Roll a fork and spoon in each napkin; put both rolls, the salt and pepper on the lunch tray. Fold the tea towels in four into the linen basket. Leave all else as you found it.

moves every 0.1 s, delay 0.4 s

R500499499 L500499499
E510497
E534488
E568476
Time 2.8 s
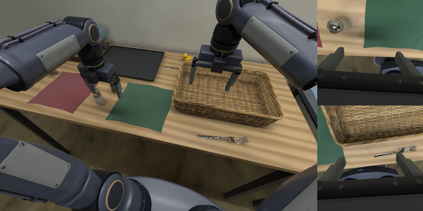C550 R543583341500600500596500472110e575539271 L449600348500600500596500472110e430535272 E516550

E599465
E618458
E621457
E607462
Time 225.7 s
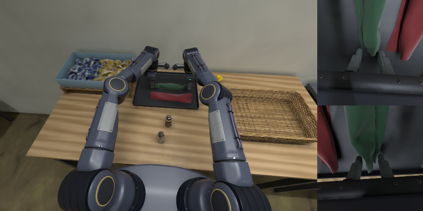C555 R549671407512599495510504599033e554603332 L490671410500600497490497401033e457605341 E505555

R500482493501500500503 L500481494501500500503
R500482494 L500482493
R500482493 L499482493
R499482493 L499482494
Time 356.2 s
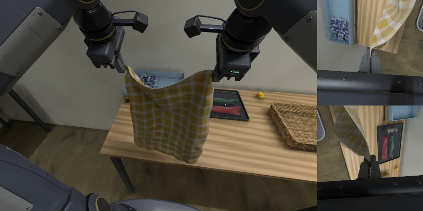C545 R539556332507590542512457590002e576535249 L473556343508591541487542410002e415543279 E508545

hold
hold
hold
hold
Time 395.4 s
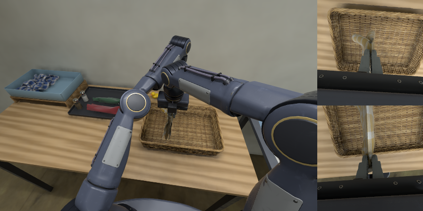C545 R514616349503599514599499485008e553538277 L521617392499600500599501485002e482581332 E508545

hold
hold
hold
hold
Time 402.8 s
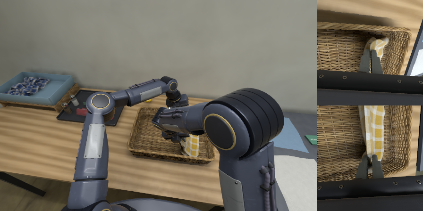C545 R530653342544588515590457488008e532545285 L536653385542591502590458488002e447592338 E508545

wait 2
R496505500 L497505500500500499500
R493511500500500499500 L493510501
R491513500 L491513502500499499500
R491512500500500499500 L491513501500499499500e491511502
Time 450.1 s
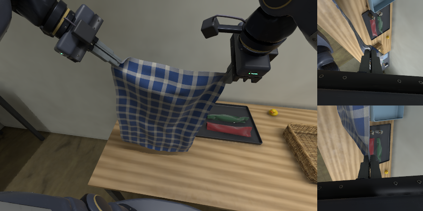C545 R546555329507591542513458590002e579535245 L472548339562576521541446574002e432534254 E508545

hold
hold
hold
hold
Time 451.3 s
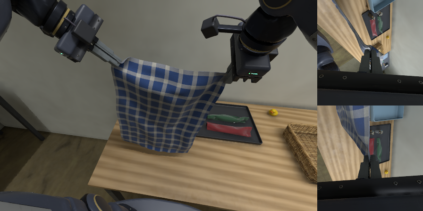C545 R546555329507591542513458590002e579535245 L472548339562576521541446574002e432534254 E508545

B486500500
B471500500
B457500500
B448500499
B443499499
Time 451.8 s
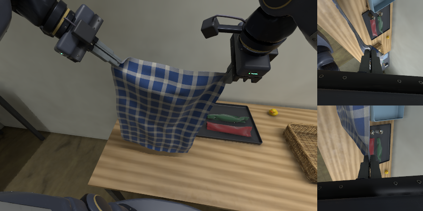C545 R546556329507591541513458590002e578535243 L472548339562576521541447574002e432534253 E508545

B443499500
B449500500
B459500500
B474500500
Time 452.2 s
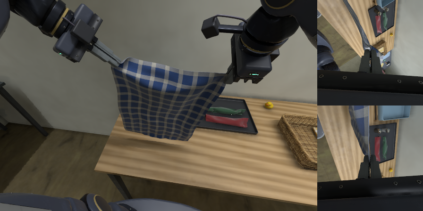C545 R546555329507591542513458590002e579536244 L472548338562576521541446574002e432534254 E508545

B488500500
hold
hold
hold
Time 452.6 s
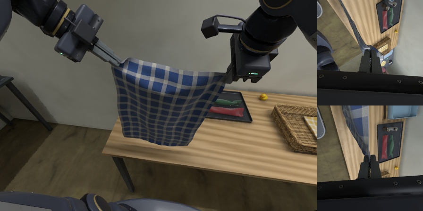C545 R546555330507591542513458590002e579535247 L473548339562576521541446573002e432534257 E508545

hold
hold
hold
hold
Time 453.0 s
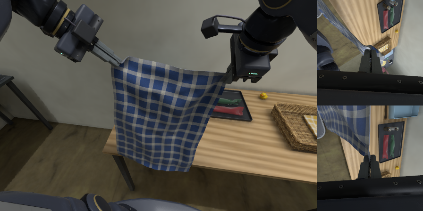C545 R546556329507591541513458590002e579535244 L472548339562576521541446574002e432534254 E508545

hold
hold
hold
hold
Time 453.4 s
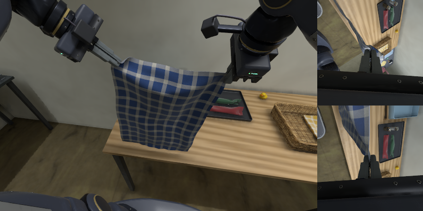C545 R546555329507591542513458590002e579535245 L472548339562576521541446574002e432534254 E508545

hold
hold
hold
hold
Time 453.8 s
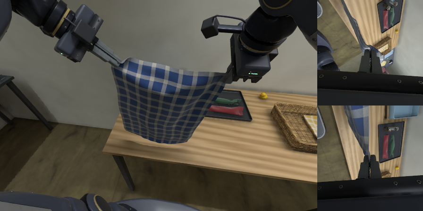C545 R546555329507591542513458590002e579535245 L472548339562576521541446574002e432534254 E508545

hold
hold
hold
hold
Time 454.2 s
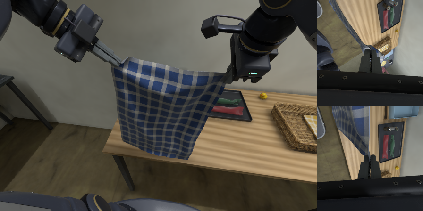C545 R546555329507591542513458590002e579535245 L472548339562576521541446574002e432534254 E508545

hold
hold
hold
hold
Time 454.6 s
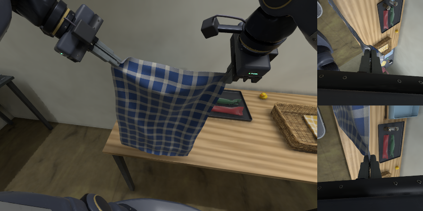C545 R546555329507591542513458590002e579535245 L472548339562576521541446574002e432534254 E508545

hold
hold
hold
hold
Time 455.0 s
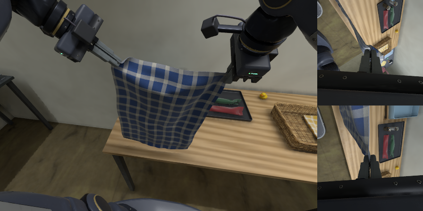C545 R546555329507591542513458590002e579535245 L472548339562576521541446574002e432534254 E508545

hold
hold
hold
hold
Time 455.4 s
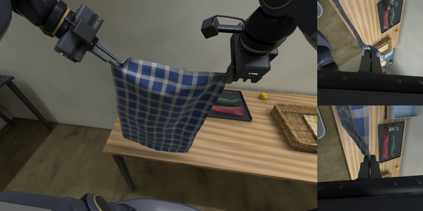C545 R546555329507591542513458590002e579535245 L472548339562576521541446574002e432534254 E508545

hold
hold
hold
hold
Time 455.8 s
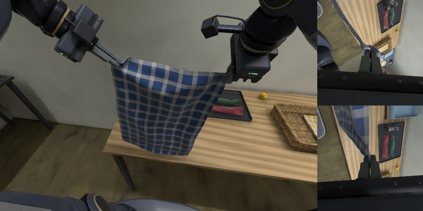C545 R546555329507591542513458590002e579535245 L472548339562576521541446574002e432534254 E508545

hold
hold
hold
hold
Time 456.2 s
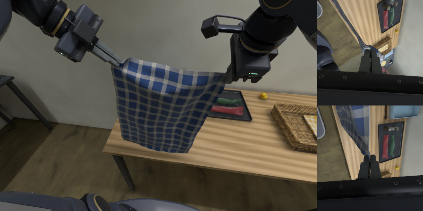C545 R546555329507591542513458590002e579535245 L472548339562576521541446574002e432534254 E508545

hold
hold
hold
hold
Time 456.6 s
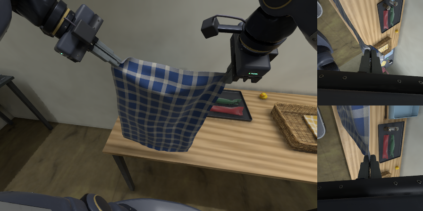C545 R546555329507591542513458590002e579535245 L472548339562576521541446574002e432534254 E508545

hold
hold
hold
hold
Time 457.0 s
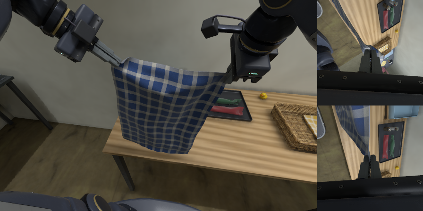C545 R546555329507591542513458590002e579535245 L472548339562576521541446574002e432534254 E508545

hold
hold
hold
hold
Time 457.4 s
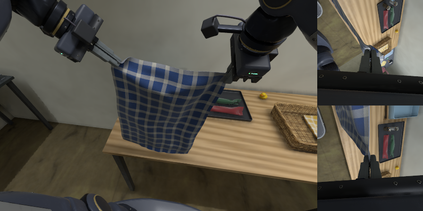C545 R546555329507591542513458590002e579535245 L472548339562576521541446574002e432534254 E508545

R500503497 L499505497
R500505495 L498511494
R500506494 L498514492
R499506494 L498514492
R499506494 L498514493
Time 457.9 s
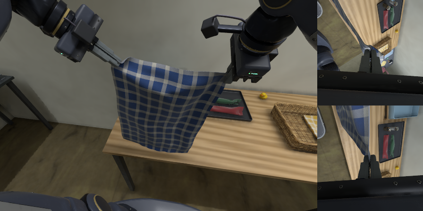C545 R546556329507591541513458590002e579536244 L472549339562576521541446574002e433534254 E508545

R499506494 L497513493
R499506495 L498513493
R499506494 L498514493
R499505494 L498514493
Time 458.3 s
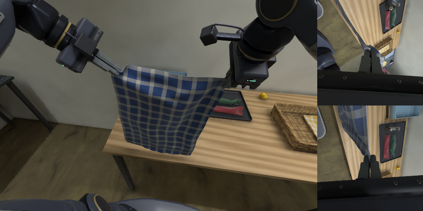C545 R546559327507591542513458590002e580536242 L471555336562576521541446574002e437534249 E508545

R500505495 L498512494
R500503497 L498507496
L499502498499500501500
hold
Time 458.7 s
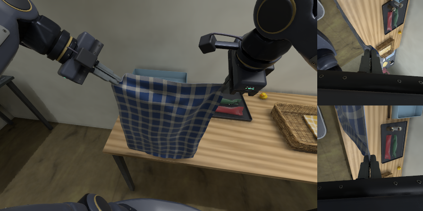C545 R545562325507591542513458590002e582537240 L470561334562576521541446574002e441533245 E508545

L500500499500500500500
hold
hold
hold
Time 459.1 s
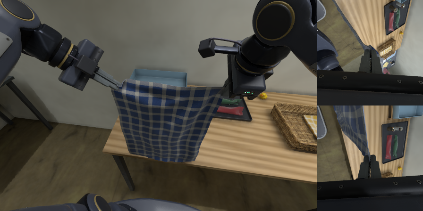C545 R545563325507591542513458590002e582537240 L470563333561576520542447574002e441534244 E508545

hold
hold
hold
hold
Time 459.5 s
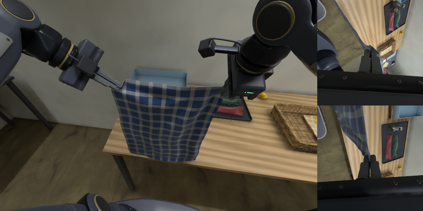C545 R545563325507591542513458590002e582537240 L470564333561576521541447574002e441534244 E508545

hold
hold
hold
hold
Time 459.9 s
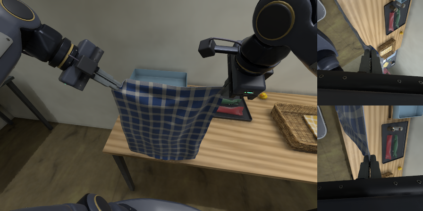C545 R545563325507591542513458590002e582537240 L470564333561576521541447574002e441534244 E508545

hold
hold
hold
hold
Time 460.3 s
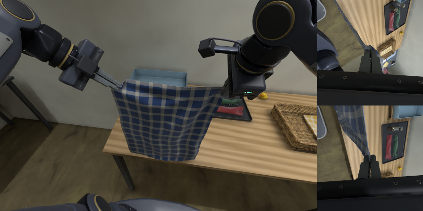C545 R545563325507591542513458590002e582537240 L470564333561576521541447574002e441534244 E508545

R501502506 L501502506
R503505513 L502505514
R503507517 L502507517
R503507517 L503506516
R503506515 L503506516
R503505515501500500500 L503506516
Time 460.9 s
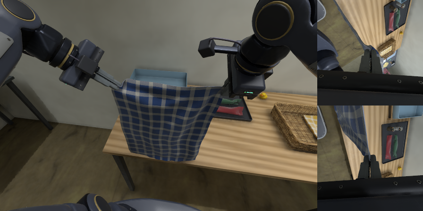C545 R546563327507591542513458590002e581536241 L470564335561576520541447574002e439534247 E508545

R503506516 L503506516
R503506516 L503505516
R503506516 L503505516
R503506516 L503506516
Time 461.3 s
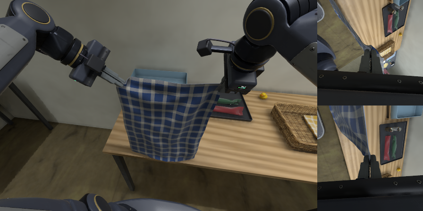C545 R547566333507591541513458590002e579536244 L472567341561576520541447574002e434534252 E508545

R504508517 L504508517
R504509518 L504510517
R504510517 L503511517
R504511518 L503512517
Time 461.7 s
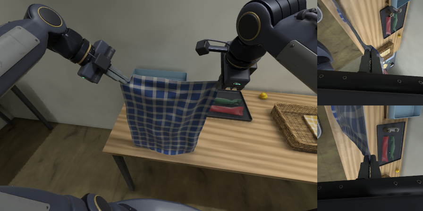C545 R548569341507591542513458590002e577535249 L473570350561576520541447574002e425536261 E508545

R503512517 L503511517
R503511517 L503510518e487512524
R503511518 L503510518
R503511518 L503511518
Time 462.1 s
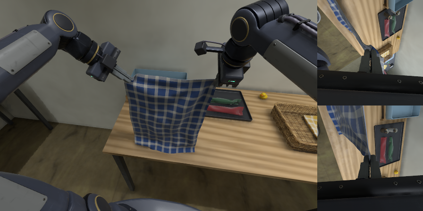C545 R550574349507591542513458590002e574535254 L474575358562576520541447574002e419540271 E508545

R503511518 L504511518
R504511517 L503511518
R504510517 L503511517
R504511517 L503511518
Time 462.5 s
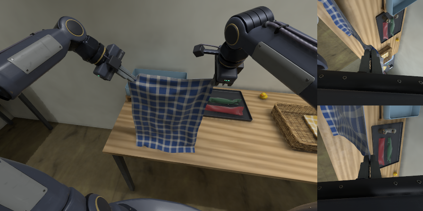C545 R551579358507591542513458590002e572535260 L476580366562576520541447574002e414544281 E508545

R504512517 L504511517
R503513516 L503512516
R503512516 L503513515
R503512516 L503513516
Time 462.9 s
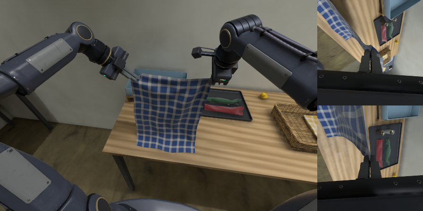C545 R552584366507591542513458590002e570536267 L477585374562576520541447574002e413549290 E508545

R503513516 L503513516
R504513515 L503512516
R503512515 L503512515
R503512516 L503513515
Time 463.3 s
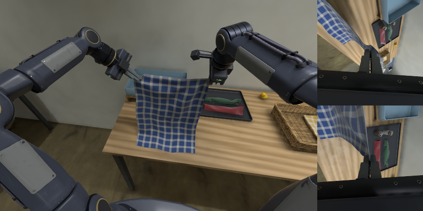C545 R553589372507591542513458590002e569538272 L478590380562576520541447574002e413552295 E508545

R503513516 L503513515
R504513516 L503512516e502514519
R504513516 L503512516
R504513515 L504513516
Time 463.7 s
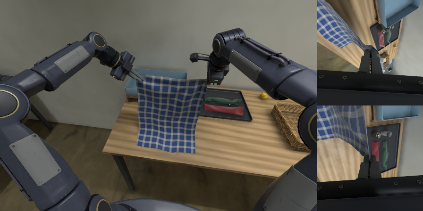C545 R555595380507591542513458590002e568540278 L479596388562576520541447574002e414556303 E508545

R504512515 L504513515
R504512516 L504513515
R503513516 L503512516
R503513516 L503512516
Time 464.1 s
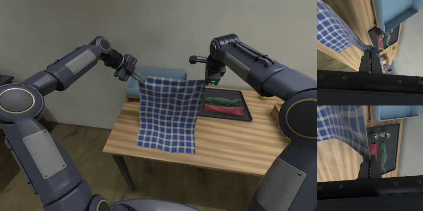C545 R556601387507591542513458590002e566544285 L481602395562576520541447574002e415562310 E508545

R503512515 L503512516
R503512515 L503513516
R504513516 L503513516
R504513516 L504513515
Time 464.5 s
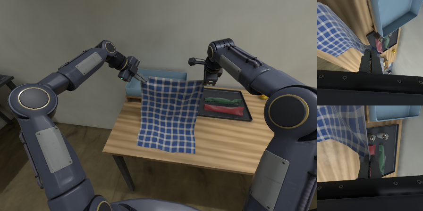C545 R557607394507591542513458590002e565548292 L482608402562576520541447574002e418567317 E508545

R503513516 L504513515
R503512516 L504513515
R503512516 L503512515
R503512516 L503512516
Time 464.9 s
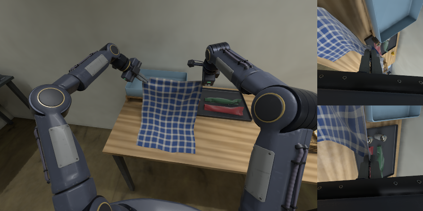C545 R559612402507591542513458590002e564553299 L483613410562576520542447574002e422573323 E508545

R503513515 L503512516
R503512514 L503511514
R502507508 L502507509
R501501502
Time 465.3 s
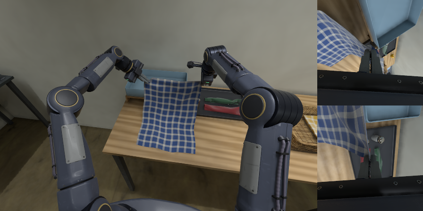C545 R560619410507591542513458590002e563562308 L485620418562576520541447574002e429581330 E508545

hold
hold
hold
hold
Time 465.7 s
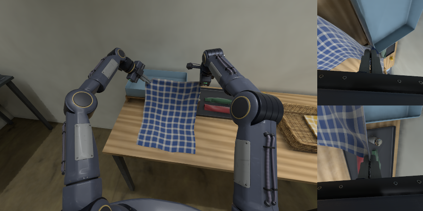C545 R561623415507591542513458590002e562567311 L486624423562576520541447574002e434586334 E508545

L500499498
hold
hold
hold
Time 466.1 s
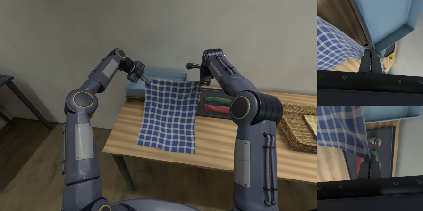C545 R561623415507591542513458590002e562567312 L486624423561576521541447574002e434586334 E508545

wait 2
R500500497 L500500497
R498503490 L499503490502502500500
R497507482 L497506483503503501500
R495509476 L496507478504504501500
R495509476 L496508478503505501500e478494489
R496509478 L496509479503505501500e480497490
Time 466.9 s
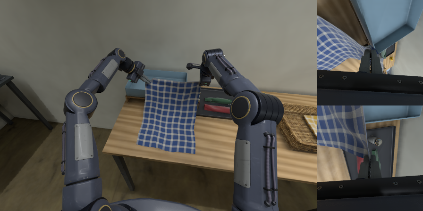C545 R561623415507591542513458590002e562567311 L485624423562576521542446574002e433585333 E508545

R497510478 L497509479503504501500e482496489
R496510477 L497508479504504501500
R495509477 L497508479504505502500
R496510476 L497508478504506502500
